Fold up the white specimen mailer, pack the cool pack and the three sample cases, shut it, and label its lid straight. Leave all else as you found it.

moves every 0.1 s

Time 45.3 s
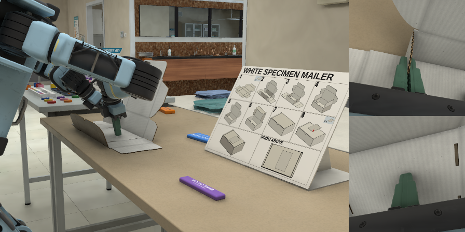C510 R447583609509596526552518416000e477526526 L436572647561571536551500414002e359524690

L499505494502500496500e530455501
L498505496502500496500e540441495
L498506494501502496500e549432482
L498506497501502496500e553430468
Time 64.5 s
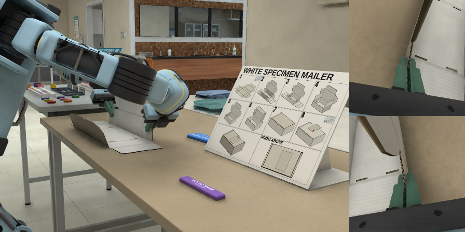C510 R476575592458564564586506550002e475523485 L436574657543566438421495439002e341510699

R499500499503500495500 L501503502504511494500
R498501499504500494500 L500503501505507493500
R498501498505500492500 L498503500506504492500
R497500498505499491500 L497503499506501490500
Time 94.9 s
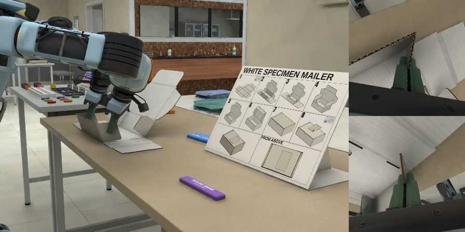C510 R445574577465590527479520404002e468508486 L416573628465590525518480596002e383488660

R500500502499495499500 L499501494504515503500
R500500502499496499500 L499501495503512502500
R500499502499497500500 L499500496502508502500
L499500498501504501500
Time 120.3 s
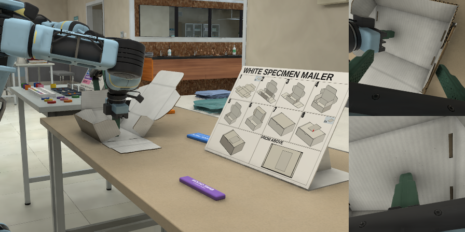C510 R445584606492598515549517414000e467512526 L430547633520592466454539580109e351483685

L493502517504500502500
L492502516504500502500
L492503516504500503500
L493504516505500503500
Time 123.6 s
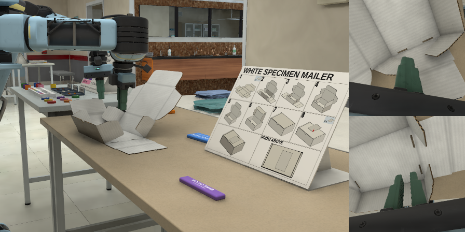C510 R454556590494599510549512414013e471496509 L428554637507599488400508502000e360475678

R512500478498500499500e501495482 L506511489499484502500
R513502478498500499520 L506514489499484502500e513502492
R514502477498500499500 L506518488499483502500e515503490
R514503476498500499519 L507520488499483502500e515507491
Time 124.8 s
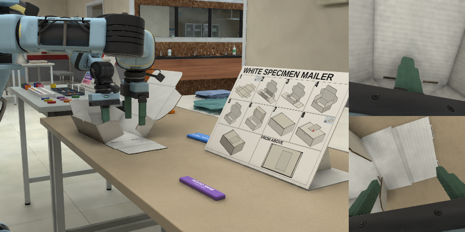C510 R467563568498600504549504413098e470497489 L433580629507599488413500451000e373487671

R502524496 L500509500
R502526496500500500504 L499510500
R501523498 L499510500
R500517499 L499511500
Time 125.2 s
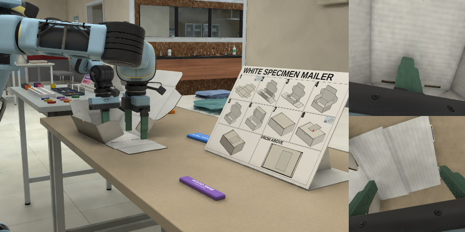C510 R468575566498600504549504413110e470502489 L433584629507599488413501451000e374489670

R500509500 L499512500
hold
hold
hold
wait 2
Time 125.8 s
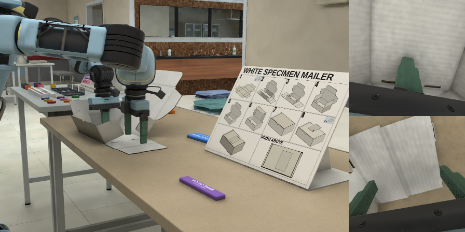C510 R468577566498600504549505413110e469504489 L433584629507599489413501451000e374489670

R503500502
hold
hold
hold
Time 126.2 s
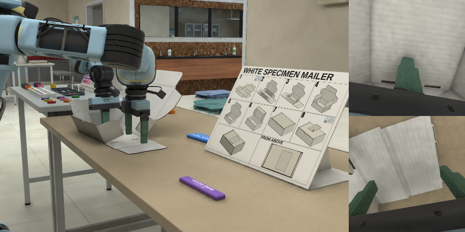C510 R468577566498600504549505413110e470504489 L433584629507599489413501451000e374489670

R504501500500499500500
R508501498500497500500
R511503497500495500500e500497499
R512505497500495500500
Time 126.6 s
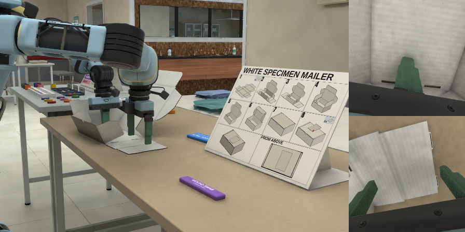C510 R471577565498600504554505416110e470503489 L433584629507599489413501451000e374489670

R508507499500496500500
R504509500500497500500
R501511501
R500512502
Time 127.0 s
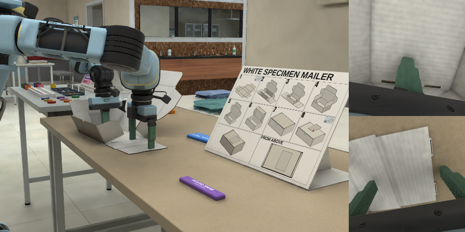C510 R473582565498600504557505418110e469504489 L433584629507599489413501451000e374489670

R500511503
R499509503
R499506503
R499503504
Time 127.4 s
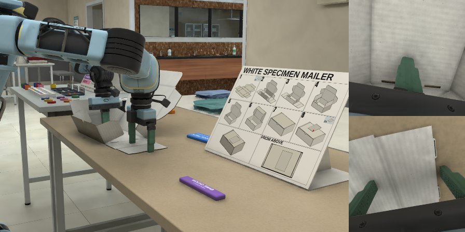C510 R472584565498600503557504418110e469506490 L433584629507599489413501451000e374489670

R498503505
R497502506
R498502506
R498502506
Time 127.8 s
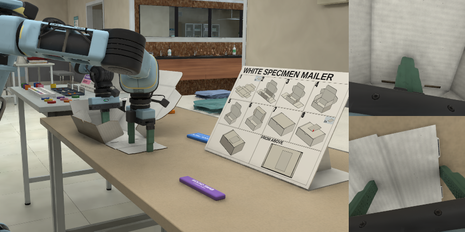C510 R472584567499600502557503418110e470506492 L433584629507599489413501451000e374489670

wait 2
R499501504
R498499504
R498497505
R498495505
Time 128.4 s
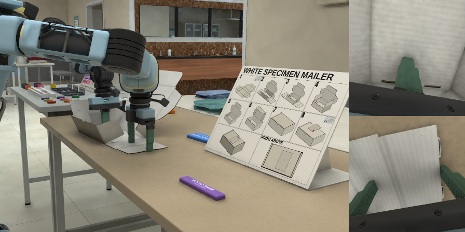C510 R471584567499600503557503418110e470506492 L433584629507599489413501451000e374489670

R498493505
R498493505
R498494506
R498494506
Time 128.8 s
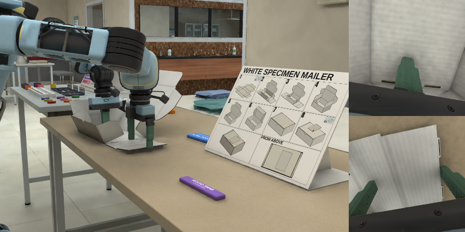C510 R471581567499600503556503417110e470505492 L433584629507599489413501451000e374489670

R498494506
R498495506502499502500
R498496506
R498497505
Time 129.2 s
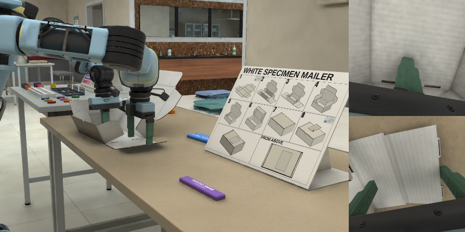C510 R471579567498600503557504418110e470504492 L433584629507599489413501451000e374489670

R499498505
R499499505
hold
hold
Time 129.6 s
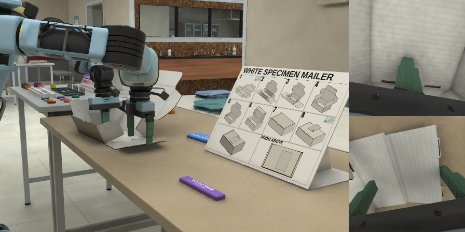C510 R471578567498600503557504418110e470504492 L433584629507599489413501451000e374489670

R498497505502500501500
R498494506
R497490506503499502500e501493498
R497487506504499502500 Le502504499
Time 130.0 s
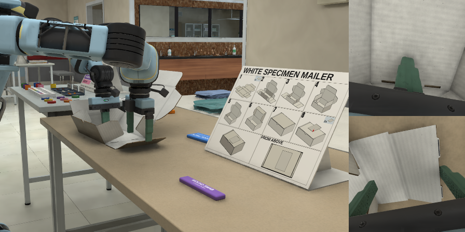C510 R470575568497600505557506418110e470503491 L433584629507599489413501451000e374489670

R497486506503500502500
R497486507503500503500
R499486506503500502500
R499486504502500502500
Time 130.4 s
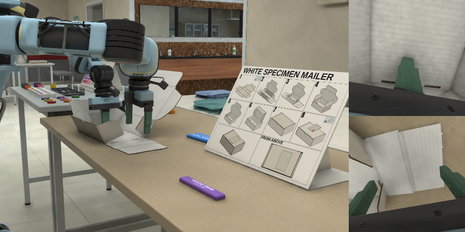C510 R469568570494599509556511418110e470500490 L433584629507599489413501451000e374488670

R498487504502500502500
R498488505502500502500
R498489506502500502500
R497488507503500502500
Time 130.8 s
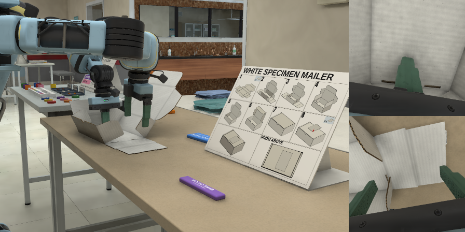C510 R468563572492599512556514419110e470499490 L433584629507599489413501451000e374488670

R497488508503500502500
R498488507503500502500
R497489507503500502500
R497489508503500502500
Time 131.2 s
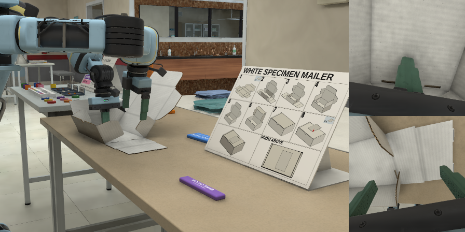C510 R466557575489598517556521420110e470498489 L433584629507599489413501451000e374488670

R496489508503500502500
R496490508503500502500
R496491509502500502500
R495491510502500503500e501495505
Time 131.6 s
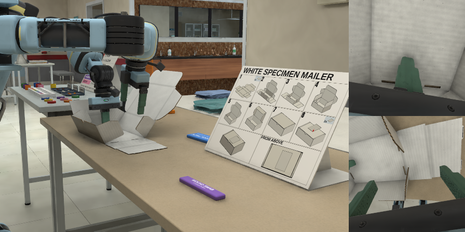C510 R463552579486597521555525420110e470497490 L433584629507599489413501451000e374488670

R494492511503500503500e501495504
R494494511503500502500
R493495511503500502500
R493495512504500502495
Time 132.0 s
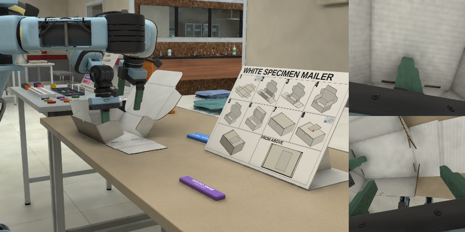C510 R460549584482595526554531422108e471495493 L433584629507599489413501451000e374488670

R493497512503500503500
R494498513503500503486
R494499514504500503500
R494500513504500503480
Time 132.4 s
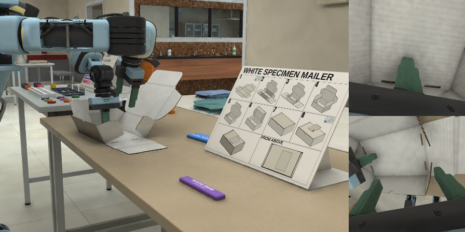C510 R456548589478593531553538424084e471497495 L433584629507599489413501451000e374488670

R493501513504500502500
R493503513503500502475
R493505512502500502500
R494506511502500501479
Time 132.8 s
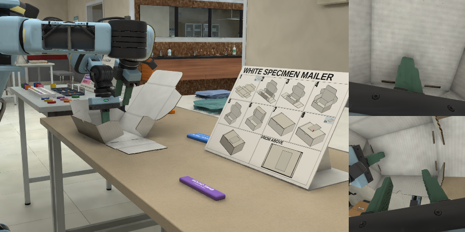C510 R453549594476591535551542425045e471499498 L433584629507599489413501451000e374488670

R495509509
R495511507500500500487
R496512507
R497512506500500500495e500502506
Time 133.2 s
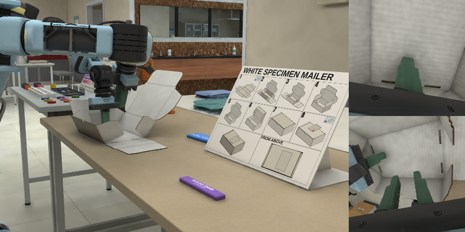C510 R450554597476591535552543426020e471501501 L433584629507599489413501451000e374488670

R499511504e500501504
R500508502
R501505501
hold
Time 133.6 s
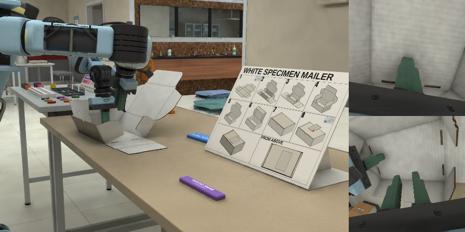C510 R450556598476591535552543426020e471501502 L433584629507599489413501451000e374488670

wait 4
R501502501
hold
hold
hold
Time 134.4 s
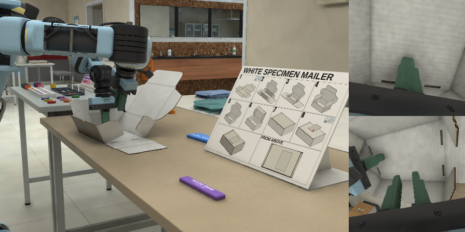C510 R450557598476590535552543426020e471502502 L433584629507599489413501451000e374488670

R504501496498500499507
R508500490497500498521
R512500484496500498500
R515501481494500497521
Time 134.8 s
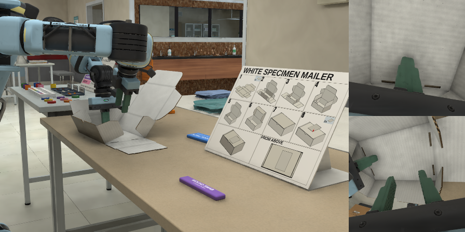C510 R453556593479593531553537423048e471501500 L433584629507599489413501451000e374488670

R516501480493499496500
R516500480494499496514
R515501479494500496500
R515502479494500496512e499491490
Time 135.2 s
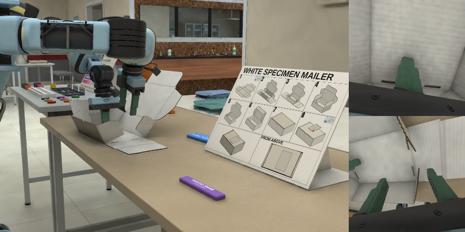C510 R460557583485596522555526421075e471499495 L433584629507599489413501451000e374488670

R516502479494500496500
R517504478493500496512
R517507478493500496500
R517510479494500496511
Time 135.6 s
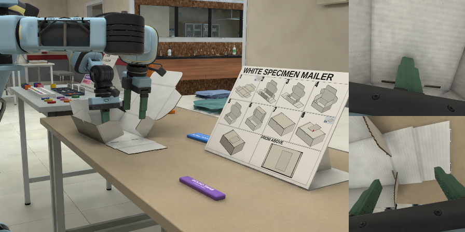C510 R467558573491599513557515419099e470496491 L433584629507599489413501451000e374488670

R516512481494500496500
R514514483494500496507
R511514487495500497500
R507516492496500498500
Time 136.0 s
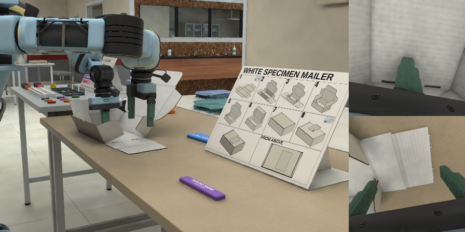C510 R472564566496600505557506418110e470497488 L433584629507599489413501451000e374488670

R504519496
R502523498e500506501
R503526498
R503526499
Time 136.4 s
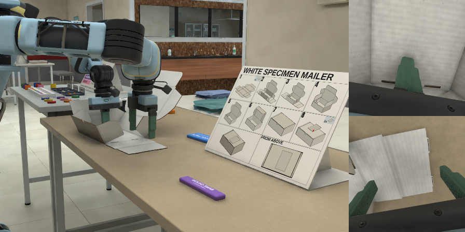C510 R473574565497600504557505418110e470501489 L433584629507599489413501451000e374488670

R501526500
R500524501500500499500
R500520501
R499514502
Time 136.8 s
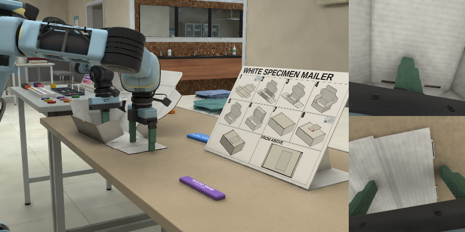C510 R473584565498600504557504418110e470505490 L433584629507599489413501451000e374488670

R499507503
R498504504
R497503505500500501500
R496503507
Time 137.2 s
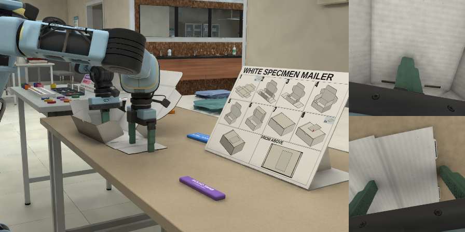C510 R472584566499600502557503418110e470506492 L433584629507599489413501451000e374488670

R497503506
R497503506
hold
hold
R498501503
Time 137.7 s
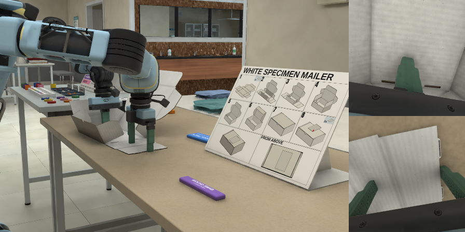C510 R472584567499600502557502418110e470506493 L433584629507599489413501451000e374488670

R498499503
R498496504
R498493504
R498492504e500493500
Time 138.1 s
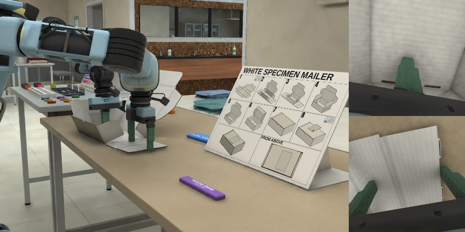C510 R472582567498600502557503418110e470506492 L433584629507599489413501451000e374488670

R498492505
R497492505
R497493505
R497493506
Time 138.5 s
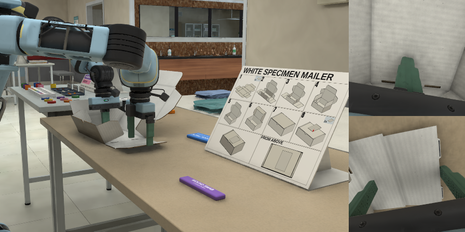C510 R471579567499600502557502418110e470503492 L433584629507599489413501451000e374488670

R497493507
R496493507
R496494507
R496494508
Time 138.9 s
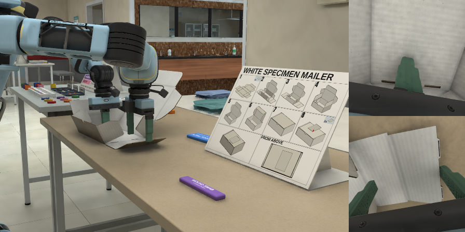C510 R471576568499600502557502418110e470502493 L433584629507599489413501451000e374488670

R495494509
R495494509
R495495509
R495496510
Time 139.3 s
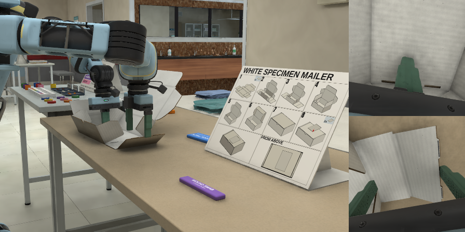C510 R470573570499600501557501418110e471501494 L433584629507599489413501451000e374488670

R494496510
R494497510
R493498510
R493498511
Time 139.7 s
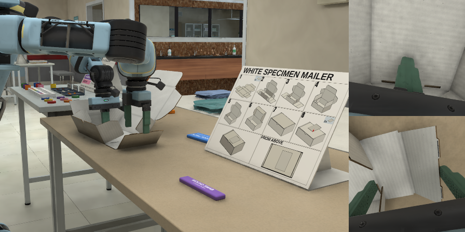C510 R468570572500600501557501418110e471500496 L433584629507599489413501451000e374488670

R493498511
R494499510
R494501510
R494501510
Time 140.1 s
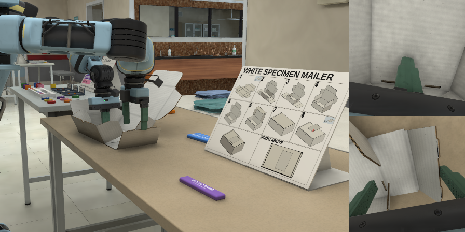C510 R466568574500600501557501418110e471499499 L433584629507599489413501451000e374488670

R495501510
R496503508
R496504507
R497507507
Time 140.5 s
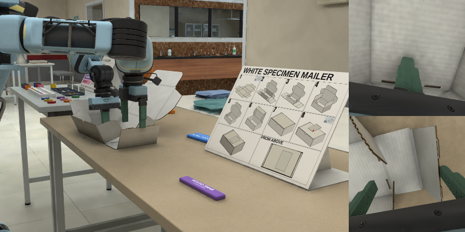C510 R465567576500600501557501418110e471499501 L433584629507599489413501451000e374488670

R497510506
R497514505502499502500
R497517505502499502500
R497517506
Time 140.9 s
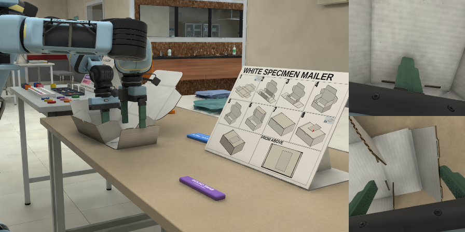C510 R465568576502600498556497417110e471499503 L433584629508599489413501451000e374488670

Re500506497
hold
hold
R497511506
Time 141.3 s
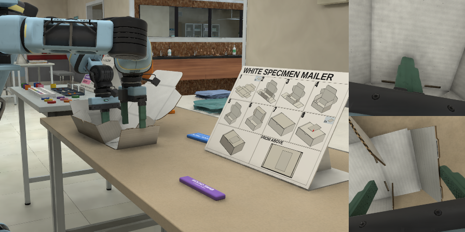C510 R465568576503600497556495418110e471498504 L433584629508599489413501451000e374488670

R498508505507499506500
R499504503
R500502502
R501504501
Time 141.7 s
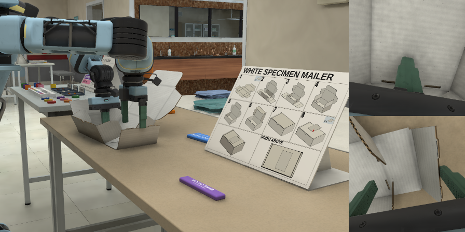C510 R465568576500600500557500418110e471498501 L433584629507599489413501451000e374488670

R502506499
R503508497
R505509495
R506508493
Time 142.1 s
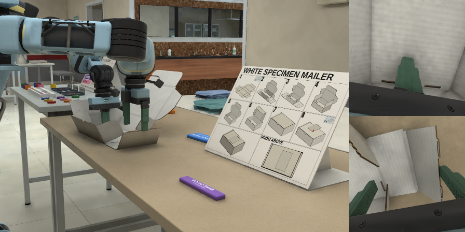C510 R467569573499600501557501418110e471499498 L433584629507599489413501451000e374488670

R506507493
R507505492
R507504492
R507505491
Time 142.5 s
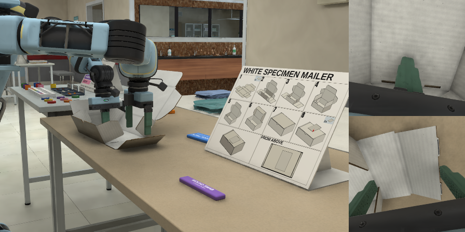C510 R470571569498600503557503418110e471501493 L433584629507599489413501451000e374488670

R507507492
R505509495
R503511497
R502512499
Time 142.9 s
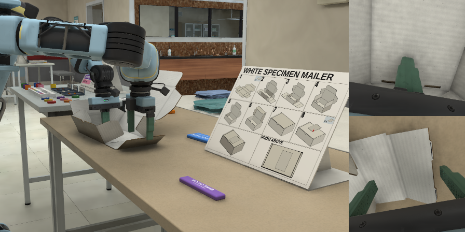C510 R471574567498600503557503418110e470502491 L433584629507599489413501451000e374488670

R502512500e500502501
R501510500e500501501
R501508500e500501500
hold
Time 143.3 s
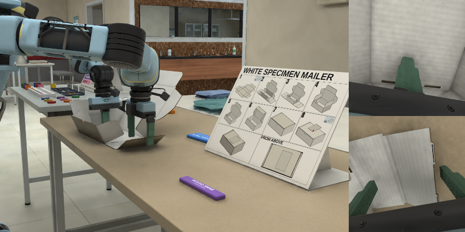C510 R472579567498600503557503418110e470503491 L433584629507599489413501451000e374488670

hold
hold
hold
R499502503500500500493
R497502506500500500488
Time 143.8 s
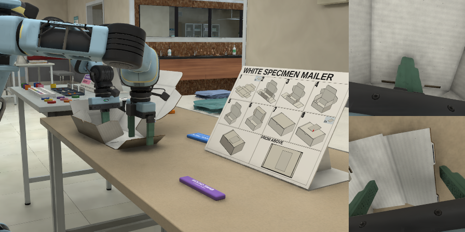C510 R471579567498600503557503418103e470503492 L433584629507599489413501451000e374488670

R498499505
R499496503500500500494
R499495503
R499494504499500500492
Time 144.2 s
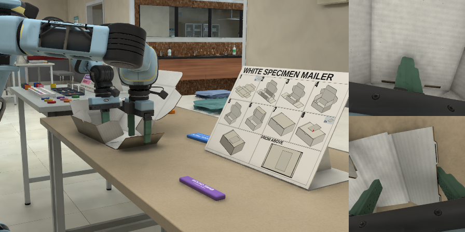C510 R470577568498600503557503418092e470503493 L433584629507599489413501451000e374488670

R499494504
R499495504500500500491
R499495503500500500500
R499495503499500500489
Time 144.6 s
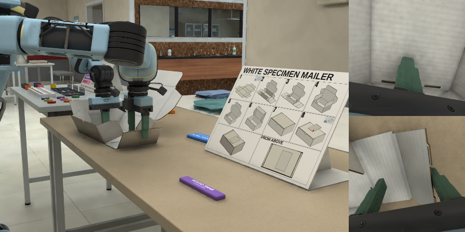C510 R469574570499600502557503418075e471502494 L433584629507599489413501451000e374488670

R499496504
R499497504500500500487
R500499503
R500501502499500500484
